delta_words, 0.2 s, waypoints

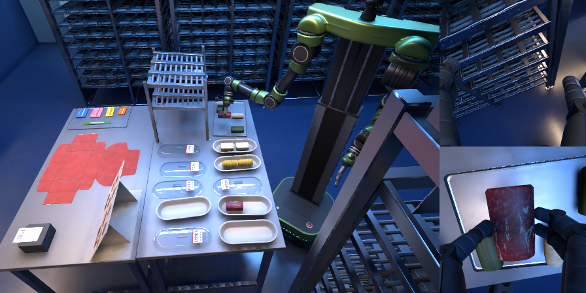R 38 1177 1566, -14 99 3, 6 -2 100, 51, tips 0 -34 145, 12 34 147, -12 34 147. L 645 1025 808, -6 51 -86, -90 35 26, 126, tips 0 75 145, 12 -74 147, -12 -74 147. Base. Camera 1289, 0 69 72, 100 0 0

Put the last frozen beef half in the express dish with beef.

R right 12 up 1 near 73 tipaway 0 close 15t500509499i500492499m500493498 L right 0 tipaway 0 B500500500
